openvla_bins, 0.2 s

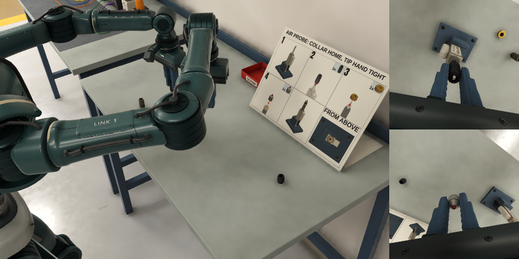R 32 -72 1035, 7 78 62, -97 -10 23, 18. L -70 -145 1247, 7 78 62, -65 -44 62, 18. Base. Camera 850, -7 -78 -62

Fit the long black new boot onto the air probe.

128 128 128 128 128 128 0 128 130 130 128 128 128 0 128 128 128
